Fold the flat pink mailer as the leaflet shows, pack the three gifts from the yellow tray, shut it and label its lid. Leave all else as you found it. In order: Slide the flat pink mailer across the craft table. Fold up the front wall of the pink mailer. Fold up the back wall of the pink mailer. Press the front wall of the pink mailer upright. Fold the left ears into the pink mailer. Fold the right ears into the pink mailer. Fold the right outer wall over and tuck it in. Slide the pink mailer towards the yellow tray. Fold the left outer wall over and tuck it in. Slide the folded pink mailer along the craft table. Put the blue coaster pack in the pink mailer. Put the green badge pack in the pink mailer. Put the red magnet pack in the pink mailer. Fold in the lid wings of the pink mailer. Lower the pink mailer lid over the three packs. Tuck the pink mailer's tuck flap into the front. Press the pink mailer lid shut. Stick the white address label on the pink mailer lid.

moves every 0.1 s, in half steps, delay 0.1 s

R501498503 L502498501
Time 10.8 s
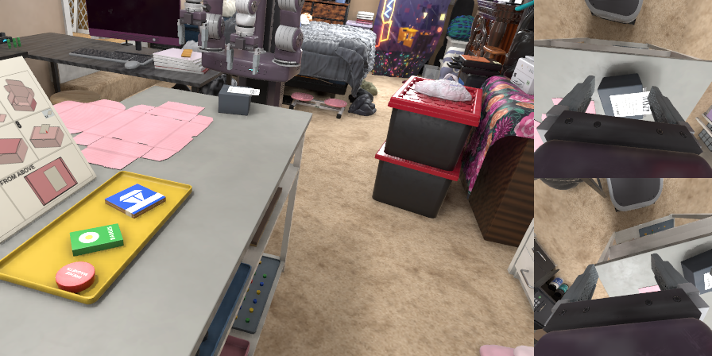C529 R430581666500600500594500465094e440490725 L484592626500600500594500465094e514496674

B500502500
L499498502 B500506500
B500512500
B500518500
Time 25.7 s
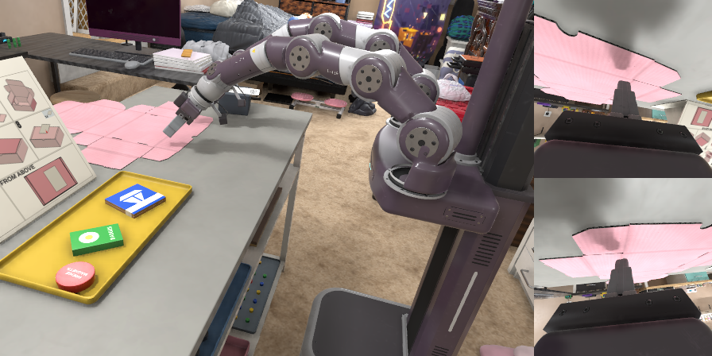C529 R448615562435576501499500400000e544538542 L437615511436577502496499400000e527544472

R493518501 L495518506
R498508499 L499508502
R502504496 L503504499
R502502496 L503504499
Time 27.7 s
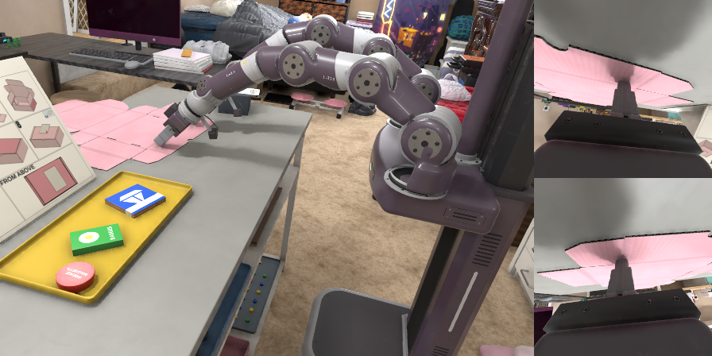C529 R448620554439579511482500402000e541539536 L431620507435574514479500402000e523547468

R510502474498514495500 L488500483500514500500
R511502472498514495500 L486500482500514500500
R514502471498516495500 L485500484500516500500
R515504469499518493500 L486500482500516500500
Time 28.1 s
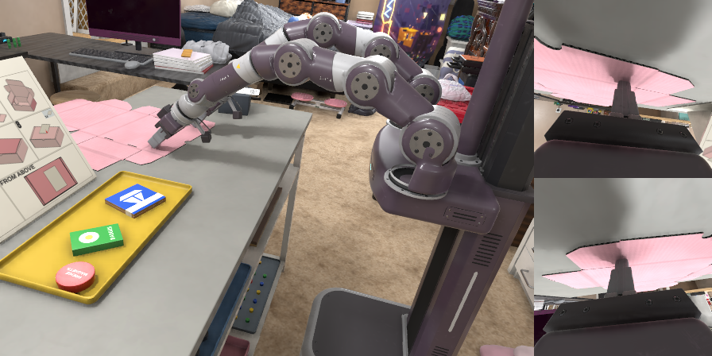C529 R450620549443581516472500404000e541537531 L428620504437575521469500405000e520545464

R517502468499518493500 L486500482500518500500
R522504464497520492500 L489500481500520500500
R526504459495522491500 L492502480499522502500
R530504459494522488500e495492473 L498500481499522502500e493510486
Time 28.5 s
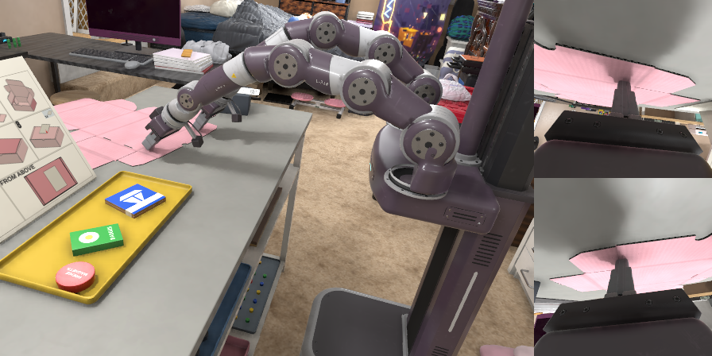C529 R454621542451584523458500409000e541536525 L425620500440575530455500410000e517545459

R531504462493522488500e493496486 L503500484500522500500e491504476
R531504464493518488500 L509500486502520501500
R534502465494514488500 L517498488500516500500
R541502471493512488500 L527500491497514496500
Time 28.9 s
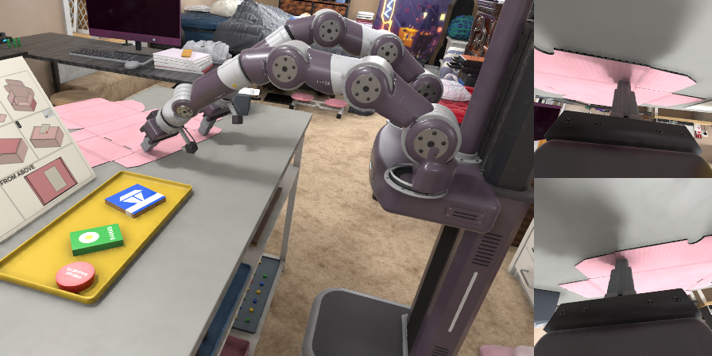C529 R460621534462589525445500417000e541534520 L425620497445574539442500418000e515545454

R542504476489510486500 L535500492496512494500
R548506478489508486500 L544500492494508490500
R553506481489506486500 L549502490490506489500
R558504485489504486500 L553502492488504488500
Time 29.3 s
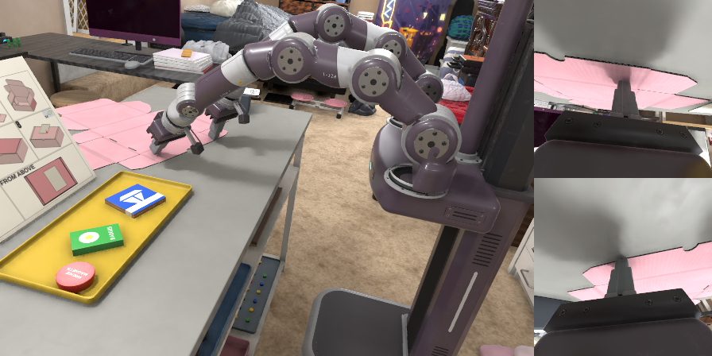C529 R470622528472594522439500421000e543530518 L433620495452578540436500423000e517541452

R556498489490502489500 L557502492489502486500
R560500495492500489500 L560502495488500483500
R555500502494498493500 L555502497487498485500
R534498503495498496500 L534502498491498491500
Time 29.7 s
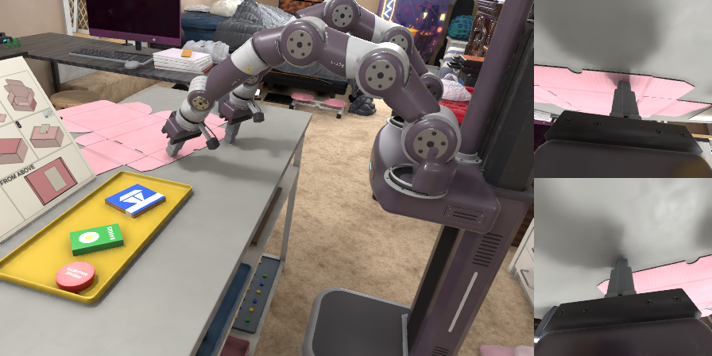C529 R482622526480597516438500422000e547524518 L445621493460586533436500423000e521533453

hold
L502500501
hold
hold
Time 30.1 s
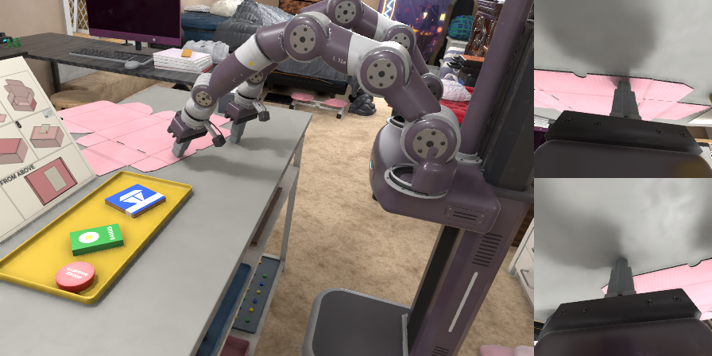C529 R485622527481597514438500421000e549522519 L447621493463588531436500423000e523531454

R494490504 L497494501
R488482507 L495488502
R486480511 L494482504
R484480515502498501500 L494484504502498501500
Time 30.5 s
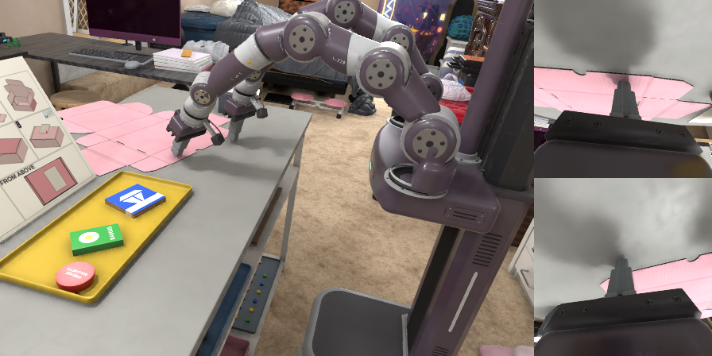C529 R483620528481597514438500421000e549522520 L447620493463588531436500423000e523531454

R468488525506490507500 L488488507503490504500
R452496535508482515500 L483494512504482506500
R445500540508478520500 L482498514504478506500
R444502542510476520500 L481498511504478506500
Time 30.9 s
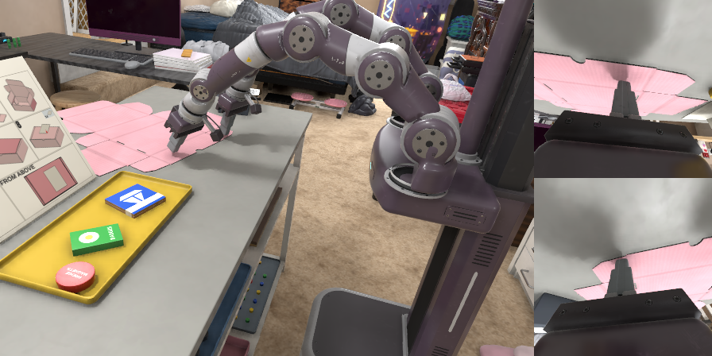C529 R474618534473595516446499416000e547524522 L443618495458586529444500417000e523531456

R444500540510476520500 L482496509505478509500
R444498538510478520500 L482498509505476509500
R445496536512478521500 L483498512504476506500
R451498534510478520500 L483498512504478506500
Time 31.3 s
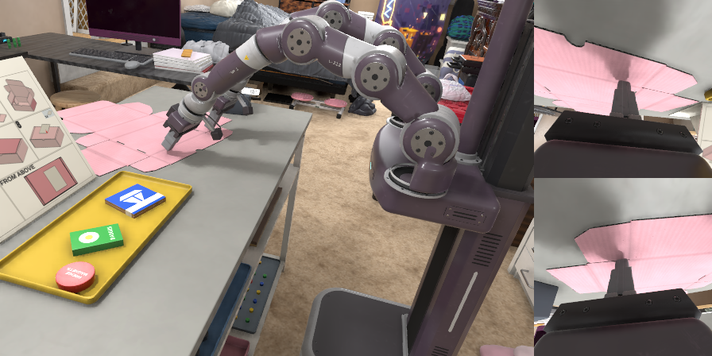C529 R462619543457589517462499408000e545528526 L439618498449583523459500409000e522533459

R469502523505486513500 L491504505502488505500
R489506508 L497506501501496503500
R498508499 L503508499
R499508497 L505508498
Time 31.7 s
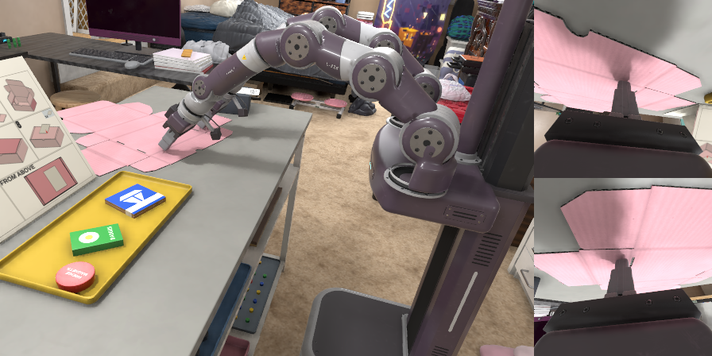C529 R456620547450585516470500405000e543532530 L437619499445581520467500406000e522536461

R500508500 L504508500
R502510501 L503508499
R502512501
hold
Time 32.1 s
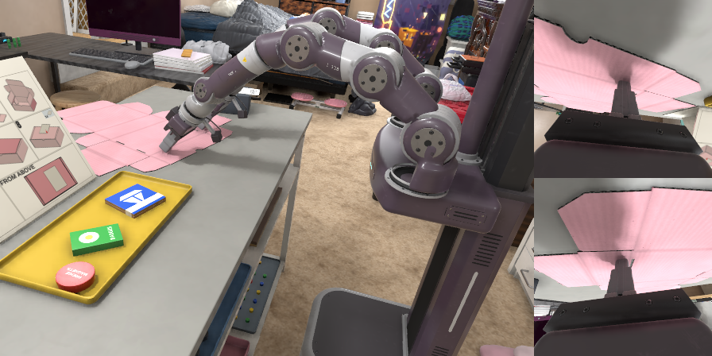C529 R455621547449584516470500405000e542533530 L437620499444581520467500406000e522537461

hold
R509512495500506496500 L500506500500506500500
R515512492498512495500 L498506499500512500500
R520512490499514493500 L496506498500512500500
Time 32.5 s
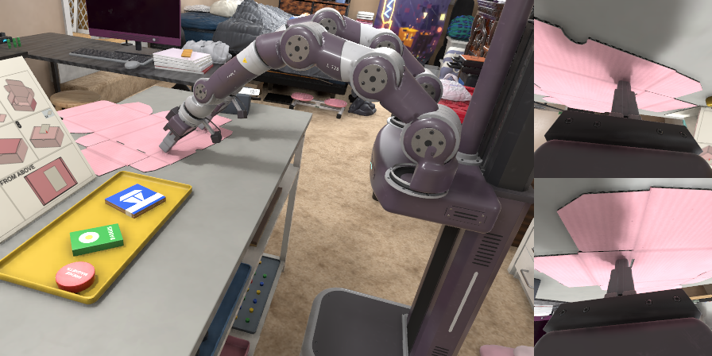C529 R456621546450585517467500406000e542534529 L437620499445580522464500407000e522536461

R521514488497514492500 L495506497499512502500
R522514486497512492500 L495506497499514502500
R525512485495512491500 L495506496500512500500
R524512483496512489500 L495506496500512500500
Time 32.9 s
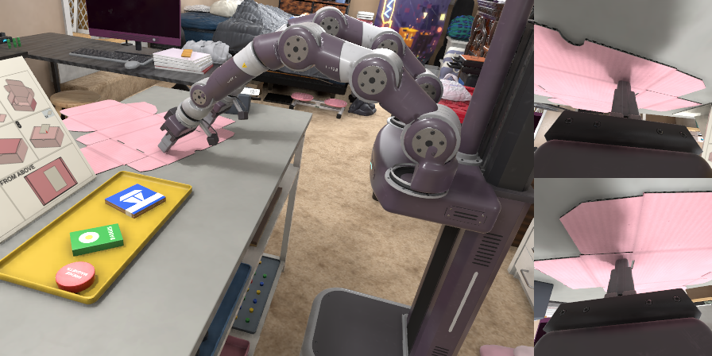C529 R459621544454586521458500409000e543533527 L436620499446580527455500411000e521537459

R521512483496512489500 L498506495500512500500
R523512484495512491500 L498506495500512500500
R524512483494512490500 L501506494500512500500
R527512480494514488500 L503506495500514500500
